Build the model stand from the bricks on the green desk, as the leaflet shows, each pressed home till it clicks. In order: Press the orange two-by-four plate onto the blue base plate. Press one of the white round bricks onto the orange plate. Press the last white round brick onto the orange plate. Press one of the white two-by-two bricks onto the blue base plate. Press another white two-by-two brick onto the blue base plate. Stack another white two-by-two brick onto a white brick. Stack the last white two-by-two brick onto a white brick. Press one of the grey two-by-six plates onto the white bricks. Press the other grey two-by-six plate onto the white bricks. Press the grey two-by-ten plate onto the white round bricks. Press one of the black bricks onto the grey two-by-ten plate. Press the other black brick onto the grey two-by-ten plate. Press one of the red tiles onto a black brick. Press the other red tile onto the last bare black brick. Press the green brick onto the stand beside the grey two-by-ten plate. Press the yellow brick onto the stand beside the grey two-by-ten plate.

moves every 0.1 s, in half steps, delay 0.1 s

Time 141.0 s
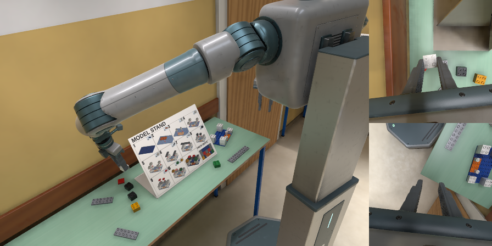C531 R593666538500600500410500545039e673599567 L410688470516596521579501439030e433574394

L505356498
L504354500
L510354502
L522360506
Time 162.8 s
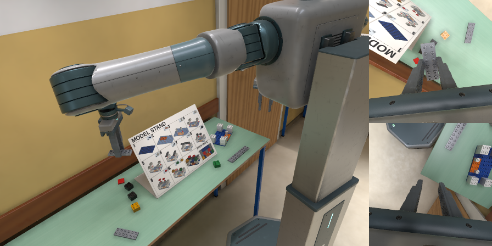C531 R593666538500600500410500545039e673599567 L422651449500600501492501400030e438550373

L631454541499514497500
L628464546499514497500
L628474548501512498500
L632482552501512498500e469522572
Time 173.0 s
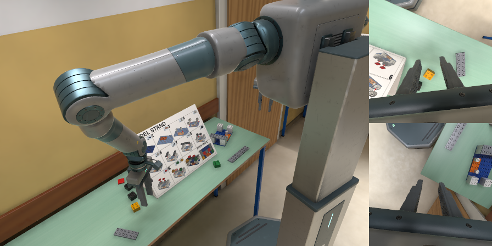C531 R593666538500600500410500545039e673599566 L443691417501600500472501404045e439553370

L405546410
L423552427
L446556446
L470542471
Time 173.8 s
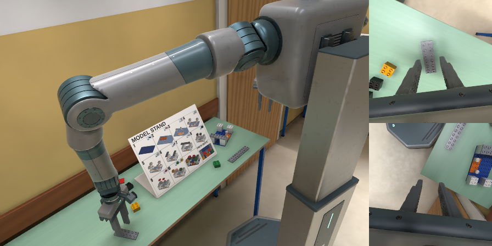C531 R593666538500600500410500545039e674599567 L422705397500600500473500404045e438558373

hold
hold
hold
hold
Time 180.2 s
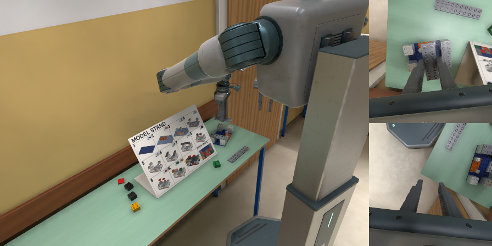C531 R594666538500600500410500545039e673599567 L540682551501600499456499410030e477596497

L520582571
L510584544
L504566520
L499542506
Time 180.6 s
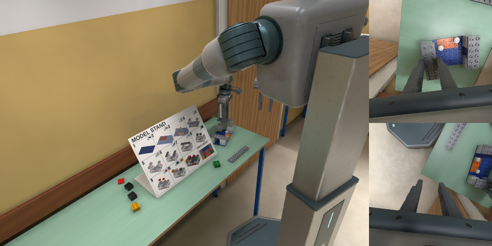C531 R594666538500600500410500545039e673599567 L545695565501600499456499410030e492601504

L498520499
L499510497
hold
hold
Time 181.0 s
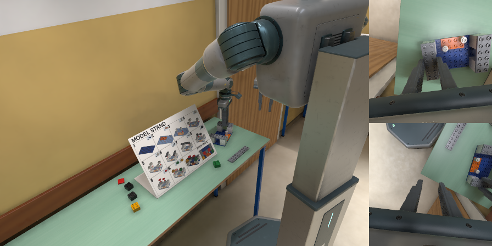C531 R594666538500600500410500544039e673599567 L545701566501600500456500410030e496604503

L499498497
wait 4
L495498496
hold
hold
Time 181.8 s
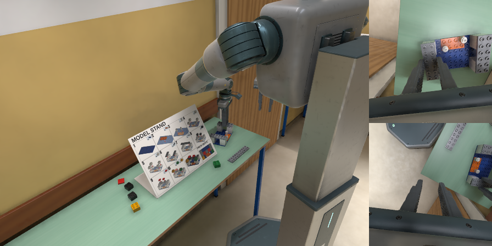C531 R594666538500600500410500545039e673599567 L545701566500600500456500410030e496604503

hold
L498500495500502500500
hold
L497502497
L499502497
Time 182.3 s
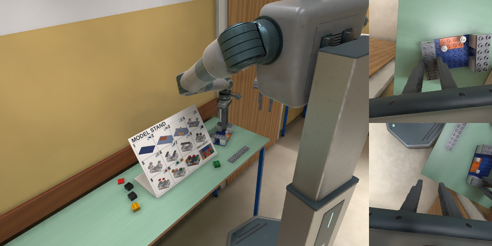C531 R594666538500600500410500545039e673599567 L545702566500600500455500411030e495604503

L499502497
L501504498
L501508498
L501516498
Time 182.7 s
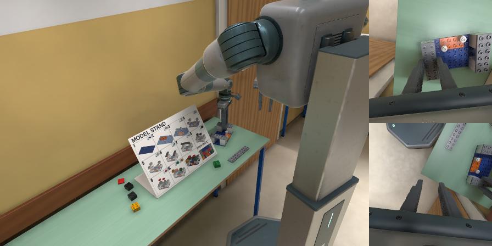C531 R594666538500600500410500544039e673599567 L544702566500600500455500411030e495604503

L501522498
L500528500
hold
hold
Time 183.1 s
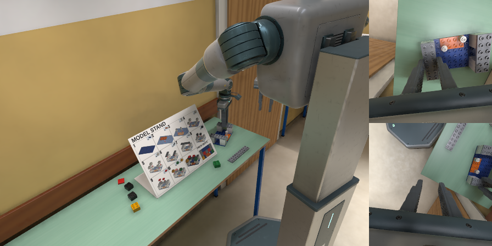C531 R594665538500600500410500544039e673599567 L544702566500600500455500411030e496604503

L499520497
L499512497
L501510498
hold
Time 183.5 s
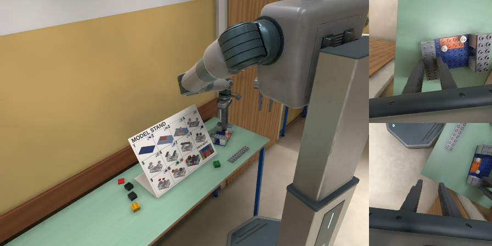C531 R594666538500600500410500545039e673599566 L544702566500600500455500411030e496604503

hold
hold
hold
L502502496
L502494496
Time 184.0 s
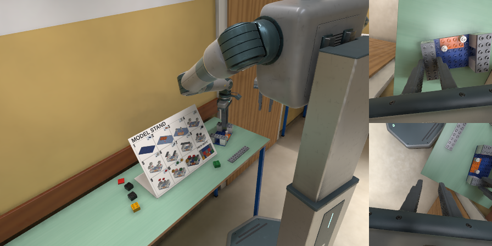C531 R594666538500600500410500545039e673599567 L545702566500600500455500411030e496604503

L502492496
L501492498
hold
hold
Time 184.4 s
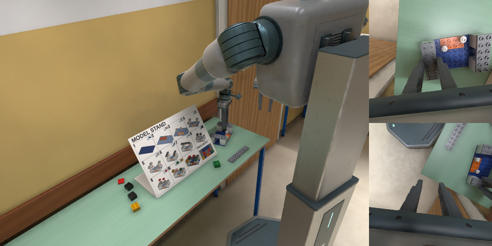C531 R594666538500600500410500545039e673599567 L545702566500600500455500411030e495604503

hold
L501498498
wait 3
L499498497
L497500497
hold
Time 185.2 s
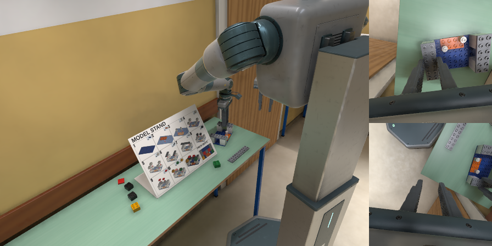C531 R594666538500600500410500545039e673599567 L545702566500600500455500411030e496604503

L497502497
L499504497
L499506497
L499510497
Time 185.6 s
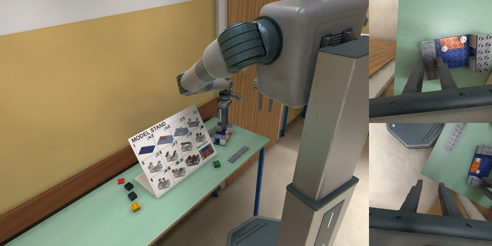C531 R594666538500600500410500545039e673599567 L545702566501600500455500411030e496604503

L499514497
L499520497
L502526496
hold
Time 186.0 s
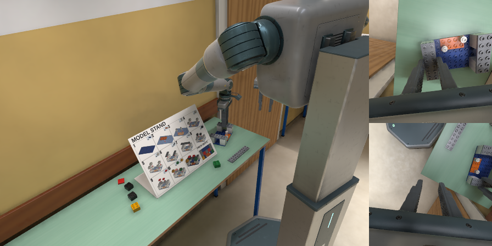C531 R594665538500600500410500544039e673599567 L545703566500600500455500411030e496604503

hold
L502512496
L502504496
L502502496
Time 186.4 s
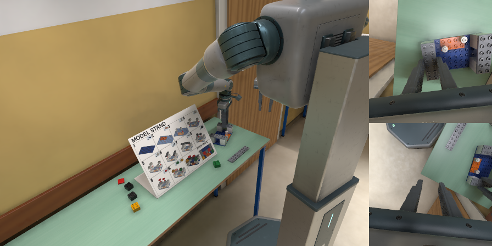C531 R594666538500600500410500544039e673599566 L545703566500600500455500411030e497605503

hold
hold
hold
L499498497500500500500
hold
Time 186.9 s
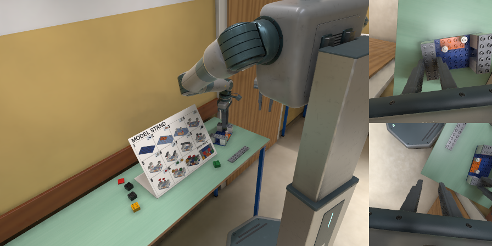C531 R594666538500600500410500545039e673599567 L545703566500600500455500411030e497604503

hold
hold
L499498497500500500515
L499498497500500500508
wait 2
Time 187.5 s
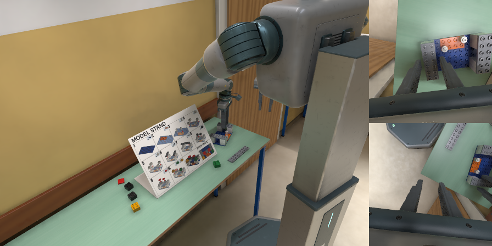C531 R594666538500600500410500545039e673599567 L545703566500600500455500411039e497604503

L502492496500498500500
L501476494500492500500
L502462486501482498507
L502456468502470501500
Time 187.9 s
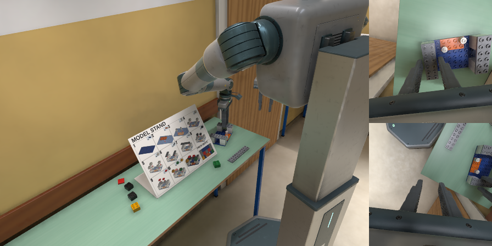C531 R594666538500600500410500544039e673599567 L545701566500600500458500409038e496604503

L505460447500462500500
L509470429500458500500
L514480418500456500500
L518486414500456500500
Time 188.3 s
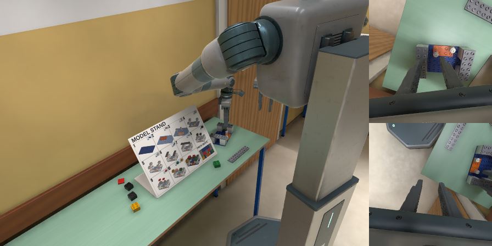C531 R594666538500600500410500544039e673599567 L546695557500600500479500402045e489603500

L519490412498454499500
L518496409498454499500
L516500408498456499500
L516506408500456500500
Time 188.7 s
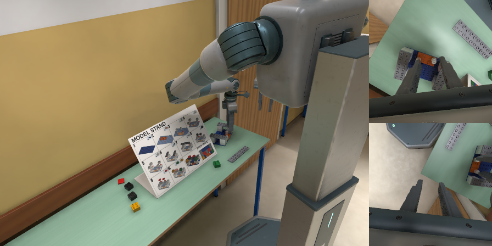C531 R594666538500600500410500545039e673599566 L549694542500600500506500400045e483608493

L515510410500456500500
L516514413500456500500
L515518415498456499500
L514520416498456499500
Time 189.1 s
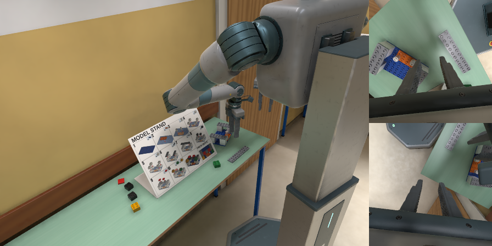C531 R594666538500600500410500545039e673599567 L552696527500600501532501405045e480615484

L514524418500454500500
L511530424500454500500
L511536434500456500500
L507540452500462500500
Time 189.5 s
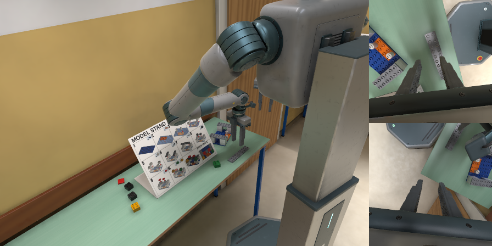C531 R594666538500600500410500545039e673599567 L554700514500600501557500418045e480623474

L504536469500470500500
L502522486500482500500
L501510494
hold
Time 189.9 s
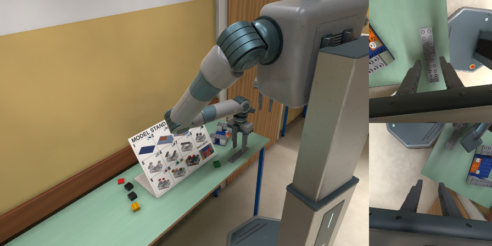C531 R594666538500600500410500545039e673599567 L555706509500600500570500428045e482629467

hold
hold
L499512497500500500500
L499526497
L500538496
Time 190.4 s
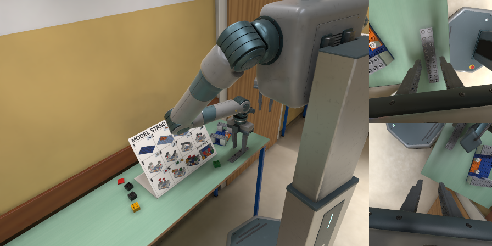C531 R594666538500600500410500545039e673599567 L555706509500600500570500428045e482629466

L499538497
L499528497
L498516499
L500506500
